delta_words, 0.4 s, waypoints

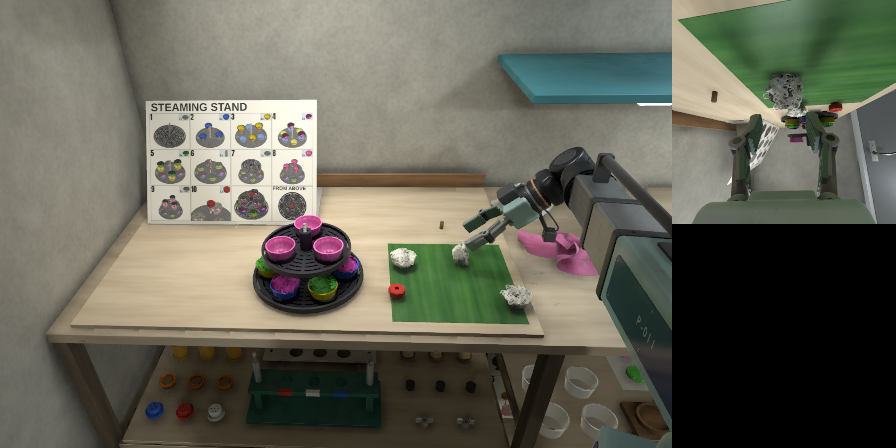R 268 573 827, -73 68 12, -16 0 -99, 56. Base. Camera 1456, -1 55 84, 100 3 0

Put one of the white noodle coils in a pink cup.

R right 4 down 48 near 3 tipaway 0 B500500500
